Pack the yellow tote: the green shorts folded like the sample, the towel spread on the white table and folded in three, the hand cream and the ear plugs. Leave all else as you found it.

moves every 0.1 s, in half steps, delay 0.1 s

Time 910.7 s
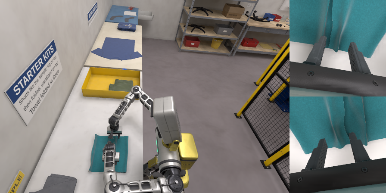C543 R468784429502600500400502498044e507708486 L469784376501600500600499502044e486708309

R431454502 L430454499500500504500
R423466502e474484470 L424466498e498490518
R428480503e470488468 L428482498e499496525
R441490501 L441492497
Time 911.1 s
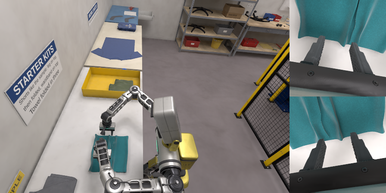C543 R453776429501600500400501498049e501705480 L454776375500600500600500502049e486706312

R467498501 L466498498
hold
hold
R500500500
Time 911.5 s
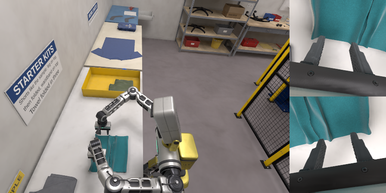C543 R449776429501600500400501498049e500705478 L450776375500600500600500501049e486707314

R497500501499500502504 L498500499500500500504
R486502501 L488502500
R471502501 L478504501500498500497
R462506500 L472506499
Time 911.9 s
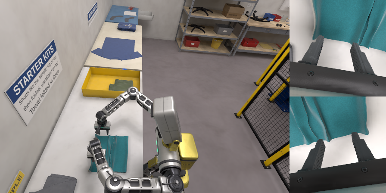C543 R446776429500600500400500498053e498706477 L447776375500600500600500502050e485708315

R460510501 L468508499
R458514500 L468512499
R461516499 L469518500
R462522500501500503503 L468524499
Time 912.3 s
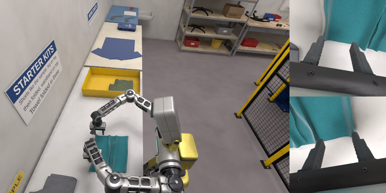C543 R437779429500600500400500498053e494709471 L440779374500600500600500502050e485711319

R465530500 L469530500
R471538501500500500494 L474536500
R481542500e486516477 L483542501
R491542499e492512486 L491542499
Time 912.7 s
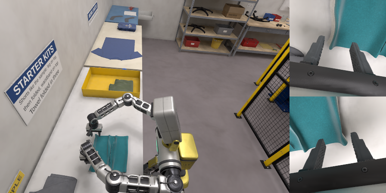C543 R431786429500600500400500498050e491713466 L435786374500600500600500502050e485717324

R497538501e494516491 L497540501
R499536502e498522499 L500536500
R500532500e497518498 L500532500
R500518500 L500518500
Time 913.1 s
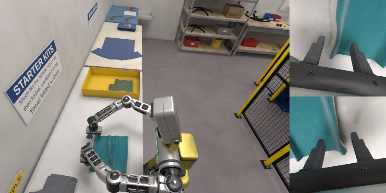C543 R431794429500600500400500498050e490717464 L435794374500600500600500502050e485721325

R500506500
hold
L500500500
R500500500500500500488 L500500500500500500488
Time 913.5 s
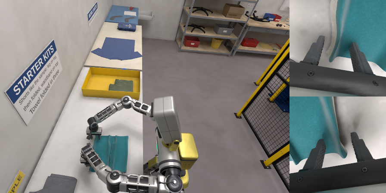C543 R431795429500600500400500498050e490717464 L435795374500600500600500502050e485722325

R500504500 L500504500
R501508498500500500485 L500508500501500498481
R501508498 L500508500
R500506500500500500488 L500506500500500500488
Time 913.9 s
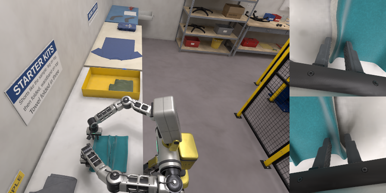C543 R431796429500600500400500498026e490718464 L435796374500600500600500502026e485723326

R500506500 L500504500
R500504500 L500504500
hold
hold
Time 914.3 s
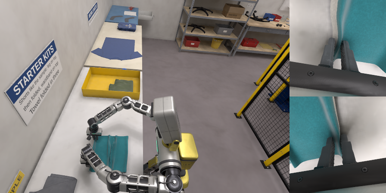C543 R431797429500600500400500498014e490718464 L435797374500600500600500502014e485723326

R500500500500502500493 L500500500500500500486
R500500500500502500493
hold
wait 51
R495490501501498505500 L487492502500500504500
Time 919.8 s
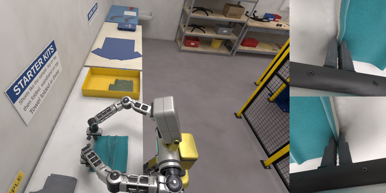C543 R431797429500600500400500499006e490718464 L435797374500600500600500502005e485723326

R490480501501498510500 L476482501499500509500
R488472500501500510500 L473472502500500512500
R491470499501500510500 L477468500499502513500
R496464500501500510500 L485462498500500512500e496466488
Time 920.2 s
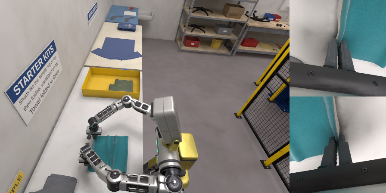C543 R429792429493600501400493498006e491715466 L430793375494600500600506502005e485721326

R500458500499500509500 L496458500501500510500
R506454501499500509500 L504454500499500509500
R512452500500500507500e517468522 L512452500500500507500
R519452500e518466520 L519452500
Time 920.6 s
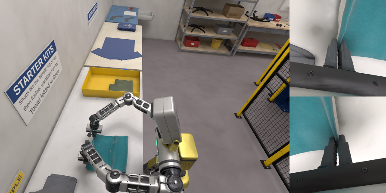C543 R429783429486599500401486498006e494710471 L430783375487599499599513502005e485712322

R523456500e516472517 L524454499
R531460500500500500500 L531460500500500500500
R538462500 L538462500
R542468500 L542468500
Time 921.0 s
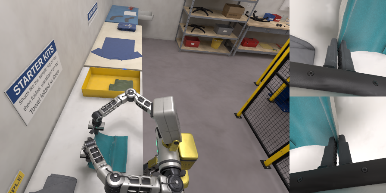C543 R435774429485599500401485498006e498704475 L436774375485599500599515502005e486706316

R543476498 L543476498
R543484498 L542484500
R542488500 L542488500
R541490502 L540490499
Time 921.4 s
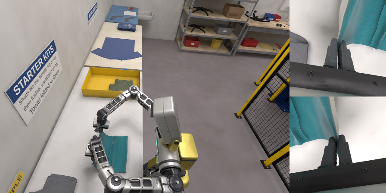C543 R444769429485599500401485498006e503703481 L445769375485599500599515502005e487701312

R539492501 L539492501e506482487
R536496499 L535496500e505482491
R531498500 L531498500
R519500500 L519500500
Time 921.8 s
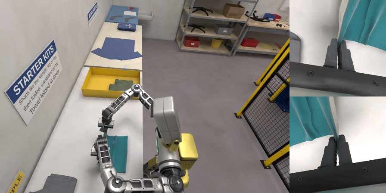C543 R453768429485599500401485498006e506702484 L453768375485599500599515502005e488698309

hold
L500500500
hold
hold
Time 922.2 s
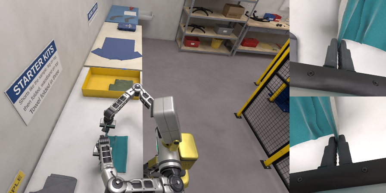C543 R454768429485599500401485498006e507702485 L455768375486599500599514502005e488698309

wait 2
R510504499501500503500e509494508 L512504500500500504500
R522510499499500506500e513498510 L523510500500500507500
R531514500499500506500 L531514500500500507500
R532518501500500507500 L532518498500500507500
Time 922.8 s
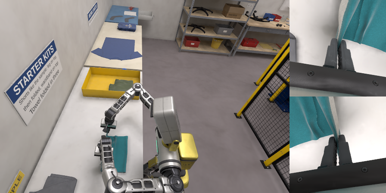C543 R457769429483599500402483498006e509702487 L458769375482598500598518502005e488697308

R533522499499500509500 L533522499499500509500
R535524500499500509500 L535524500499500509500
R535528500499500509500 L537526501499500509500
R535532500501500510500 L535532500501500510500
